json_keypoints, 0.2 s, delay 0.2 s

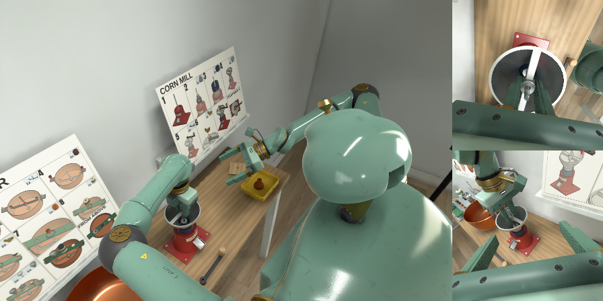R 455 -152 297, 54 70 -47, 79 -61 0, 109. L 502 19 196, 0 0 -100, -99 -11 0, 22. Base. Camera 32 344 954, 49 -57 -66, -76 -65 0
{"right": {"points": [389.6, -235.6, 353.2, 403.8, -112.3, 297.4, 505.3, -191.2, 297.0]}, "left": {"points": [501.3, 18.7, 315.7, 480.9, 16.5, 195.6, 522.8, 21.4, 195.8]}, "base": [0.0, 0.0, 0.000]}

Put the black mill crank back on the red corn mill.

{"right": {"points": [389.3, -235.9, 353.2, 403.5, -112.6, 297.4, 505.0, -191.5, 297.0]}, "left": {"points": [500.8, 18.2, 307.6, 491.4, 17.3, 187.5, 511.3, 19.6, 187.6]}, "base": [-0.1, 0.0, 0.000]}
